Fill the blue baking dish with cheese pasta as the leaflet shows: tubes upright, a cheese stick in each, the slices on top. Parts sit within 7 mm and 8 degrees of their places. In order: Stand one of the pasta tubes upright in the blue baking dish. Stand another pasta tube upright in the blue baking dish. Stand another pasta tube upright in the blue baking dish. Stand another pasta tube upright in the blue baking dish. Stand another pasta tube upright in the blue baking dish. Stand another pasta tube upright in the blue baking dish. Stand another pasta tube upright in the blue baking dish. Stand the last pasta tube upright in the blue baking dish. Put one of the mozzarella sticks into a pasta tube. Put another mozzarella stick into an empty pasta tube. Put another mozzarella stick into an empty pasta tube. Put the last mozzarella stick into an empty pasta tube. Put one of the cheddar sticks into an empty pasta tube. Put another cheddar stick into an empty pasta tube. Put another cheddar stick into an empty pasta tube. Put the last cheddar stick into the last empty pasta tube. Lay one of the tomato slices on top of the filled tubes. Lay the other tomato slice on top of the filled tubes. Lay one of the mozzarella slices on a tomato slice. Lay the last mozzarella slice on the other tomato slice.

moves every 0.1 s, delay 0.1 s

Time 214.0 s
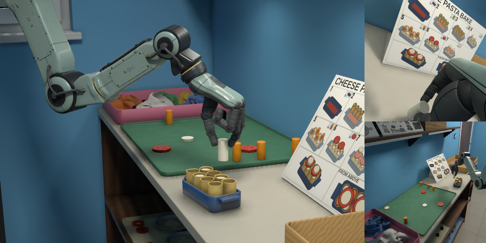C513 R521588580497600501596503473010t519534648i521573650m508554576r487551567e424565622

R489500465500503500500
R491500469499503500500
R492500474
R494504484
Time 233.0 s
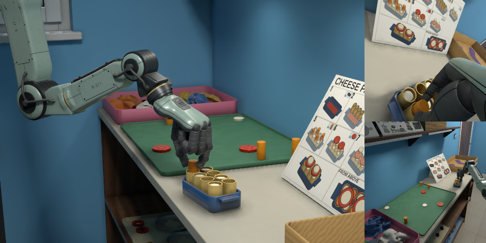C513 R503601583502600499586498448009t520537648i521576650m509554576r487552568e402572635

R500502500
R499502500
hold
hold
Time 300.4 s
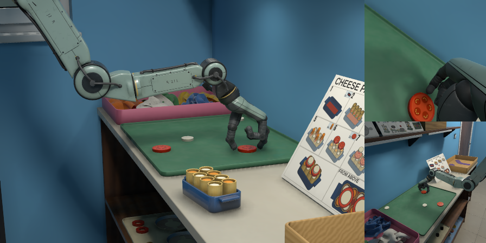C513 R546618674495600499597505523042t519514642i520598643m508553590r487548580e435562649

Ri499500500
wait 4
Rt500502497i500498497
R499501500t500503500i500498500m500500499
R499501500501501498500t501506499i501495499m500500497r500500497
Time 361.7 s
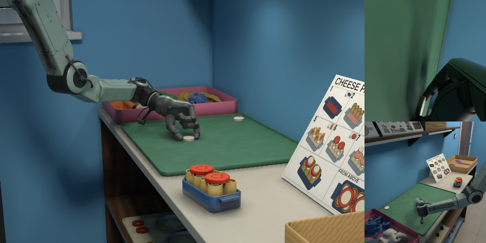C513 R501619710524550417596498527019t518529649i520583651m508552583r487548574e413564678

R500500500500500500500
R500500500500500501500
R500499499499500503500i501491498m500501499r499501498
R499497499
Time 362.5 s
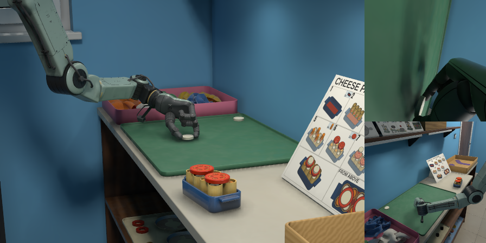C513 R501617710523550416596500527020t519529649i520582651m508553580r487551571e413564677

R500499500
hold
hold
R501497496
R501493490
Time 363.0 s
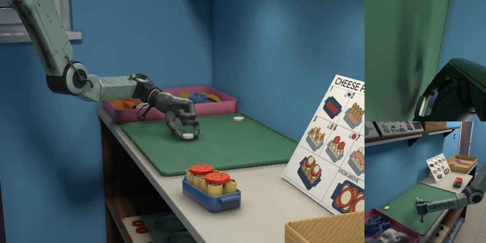C513 R501616710523550416596500527020t519529649i520582651m508553581r486550572e413564677

R502489484
R502486480
R502482475500501500500
R502479469
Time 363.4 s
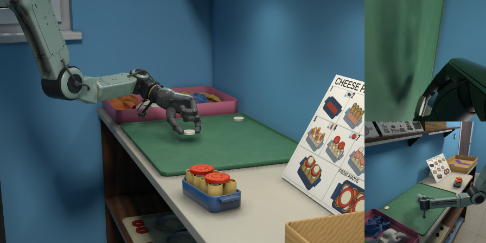C513 R502611702523550417596501527020t519529649i520582651m508553581r486550572e411567671

R502477465
R502477463499501500500i501492498
R503480463t499507498
R503484463499501500500t499508498i501491498m500500499r500501499
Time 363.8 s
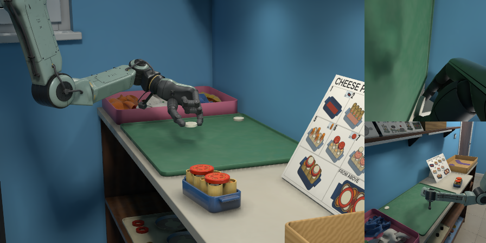C513 R504600686522551417597501525020t519528649i520582651m508553581r486550572e406570661

R503491461499502500500i501492498r500501498
R504496459t501508499m500500498
R504498457499501499500
R503499457499501499500
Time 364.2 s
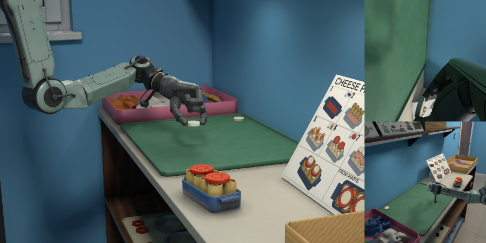C513 R506597668520551416597501524020t518528649i520581650m509553580r486551571e401572652

R503500458499501500500
R503500458499501500500
R502500458
R503500457500501499500
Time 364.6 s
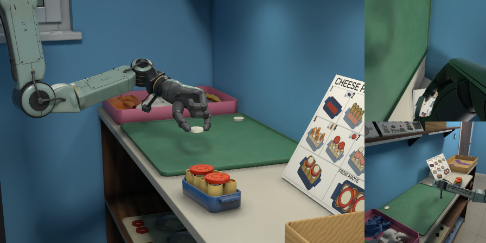C513 R508597649518550416598501522020t518528649i520581650m509553579r486551571e395573645

R503499456
R503499457499501500500
R504500458499501500500
R505501458
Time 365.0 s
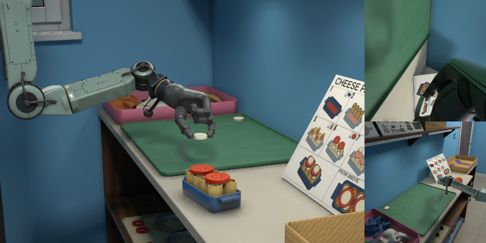C513 R510596630517550415598501520020t518528649i520581650m509553579r486551571e390573642

R504501458499501500500
R504500458
R505500457500501500500
R505500456
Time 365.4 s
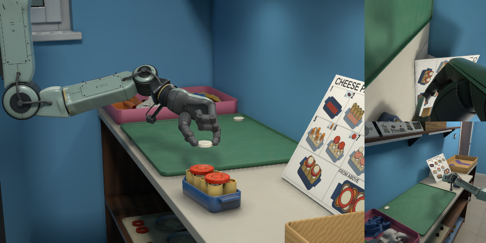C513 R512597610515550415598502519020t518528649i520581650m509553579r486551571e389573642

R504500457500501499500
R503500458
R503500457499501500500
R503500457
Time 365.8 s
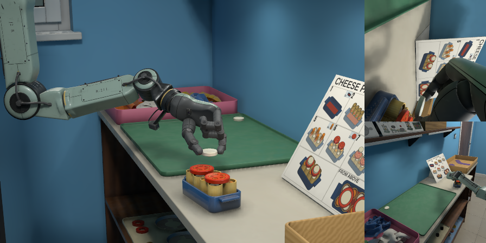C513 R514597591514550415599501517020t518528649i520581650m509553579r486551571e391573642

R503499461500501500500
R503499466
R503499471
R501501476500501500500
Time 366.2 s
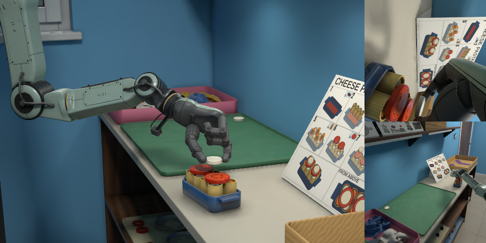C513 R516596574513550415599502516020t518528649i520581650m509553579r486551571e396573640

R501504482
R501506489t502507499i501495500
R501508495m500500502r500499501
R500508499t501507499r500499502
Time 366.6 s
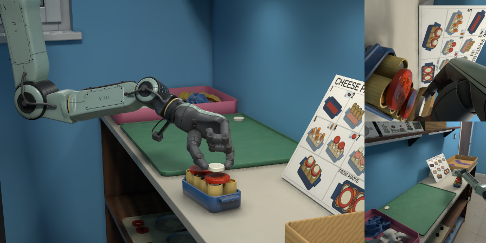C513 R516598567512550414599502515020t519528649i520582651m509553579r486551571e399573638

R500504500
hold
hold
R500501500
R500502500
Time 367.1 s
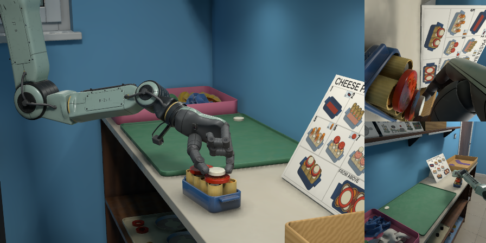C513 R516600567512550414599501515020t519529649i521582651m509553581r486550572e399573638

R500502500
R501502500
R501502500
R501502500
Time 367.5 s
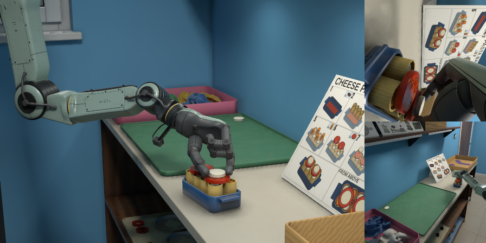C513 R517601567512550414599502515020t519529649i521582651m509553581r486550572e399573638

R500502500
hold
R500502500
R500500500
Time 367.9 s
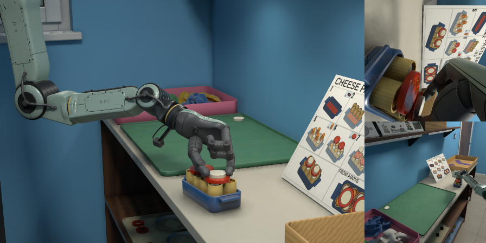C513 R517602567512550414599501515020t519529649i520582651m509553581r486550572e400573638

hold
hold
hold
hold
hold
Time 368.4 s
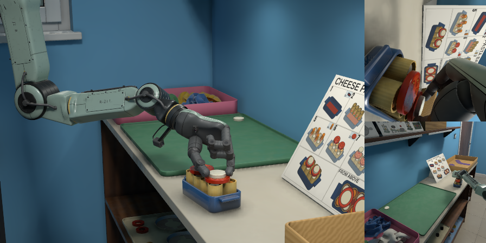C513 R517602567512550414599501515020t519529649i520582651m509553581r486550572e400573638

Rt500504499i500496499m500500501
Rt500501500i500499500m500500501
Rt500499500i500501500m500500499
Rm500500499
Rt500499500i500501500
Rt500499500i500502500
Rt500495500i499505500
Rt500493500i499510499m500499504r500499503
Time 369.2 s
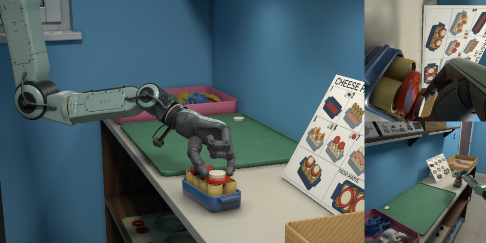C513 R517602567512550414599501515023t518526649i520584651m509553581r486550572e400573638

Rt501492499i500512498m499499506r500499505
Rt501496500i500505499m499500507r500499505
Rt501500500i500500499r500500504
Ri500497500m500500503
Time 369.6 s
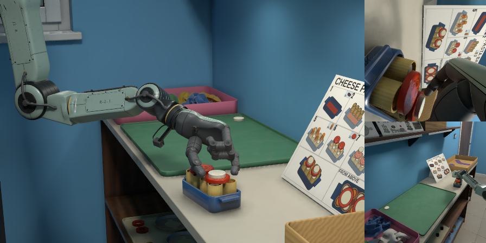C513 R517602567512550414599501515036t519519649i520595650m508552587r487548578e400573638

hold
Rm500500501r500500501
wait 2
R500494500
R500487500
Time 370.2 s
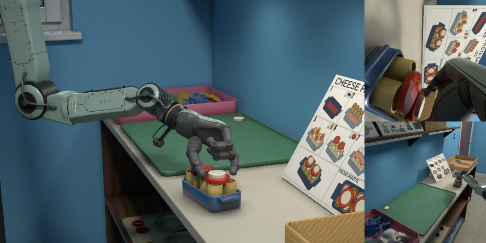C513 R517602567512550414599502515033t520520649i520592650m508552589r487549580e400573638

R500481501
R500477502
R502477510500498500500
R505481520500496500500
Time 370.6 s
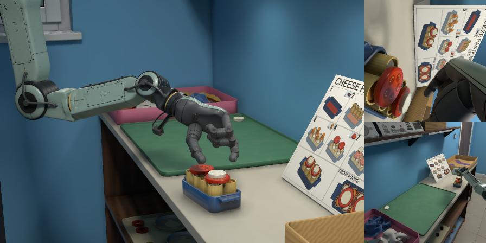C513 R517593568513550414599501516033t520520649i520592650m508552589r487549580e400573638

R508490531500495500500
R510496539500493500500
R510499542500492500500
R511499542500492500500
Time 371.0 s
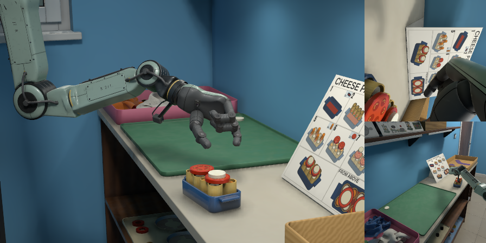C513 R520588583521550416597501525033t520520649i520592650m508552589r487549580e398573640

R512498541500492500500
R512498541500492499500
R512499541500492499500
R511499541501492500500
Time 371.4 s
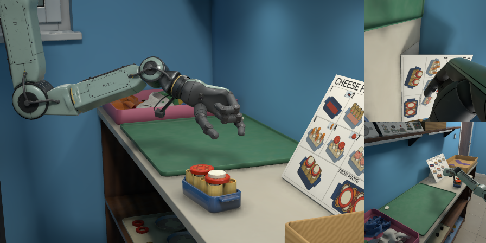C513 R525588602531549419593501536033t520520649i520592650m508552589r487549580e397573641

R511499541501492500500
R511499541500492500500
R512499542500492500500
R512499543501492500500
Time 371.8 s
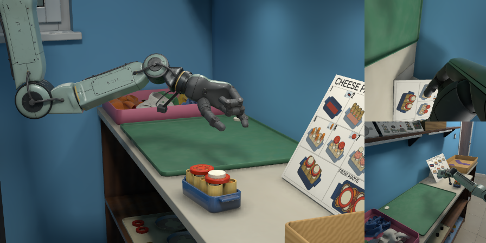C513 R530587621540549423588501547033t520520649i520592650m508552589r487549580e397573642

R511500543501492500500
R510501542501492500500
R510500542501492500500
R509499543500492500500
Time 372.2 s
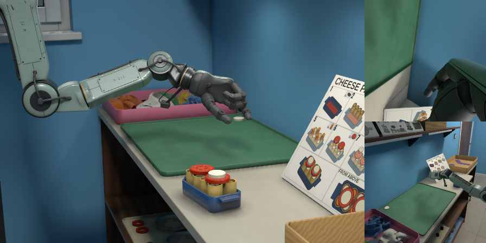C513 R535587640549550429582501557033t520520649i520592650m508552589r487549580e401573644

R506500543500491500500
R504500542501490500500
R503499542501489500500
R503499542501489500500
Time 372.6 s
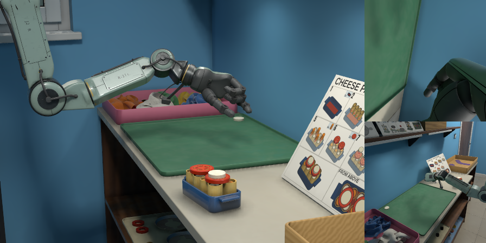C513 R537587660558550436573501568033t520520649i520592650m508552589r487549580e404572646

R504499542500489500500
R505498542500489500500
R505498542501489500500
R504499541501489500500
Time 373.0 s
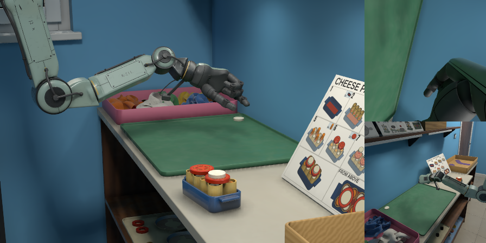C513 R539586680568550446561501579033t520520649i520592650m508552589r487549580e407571649

R503499541500490500500
R503499541501490500500
R503500541501489500500
R503500541500489500500
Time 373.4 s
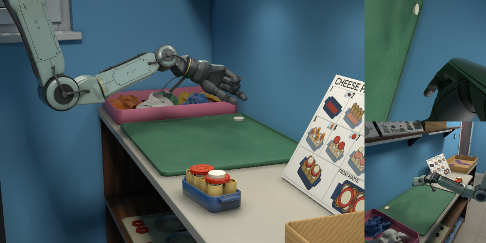C513 R540586699576550458548501588033t520520649i520592650m508552589r487549580e411570653

R504500541500489500500
R504500542501489500500
R505501542501489500500
R505500543501489500500
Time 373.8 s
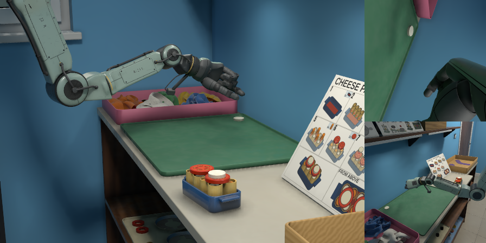C513 R542586718582549470534501594033t520520649i520592650m508552589r487549580e416568658

R505501543501490501500
R505501543500489501500
R505500542500489500500
R505499542501489500500
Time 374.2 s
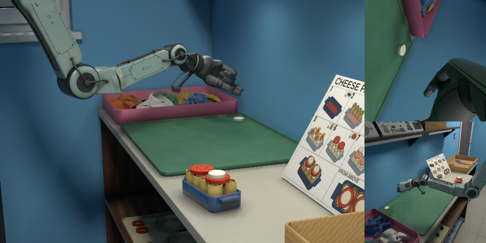C513 R544586738585550484518501598033t520520649i520592650m508552589r487549580e423565666

R505500542501489500500
R505500541501489500500
R504500538500490500500
R504499534500491500500
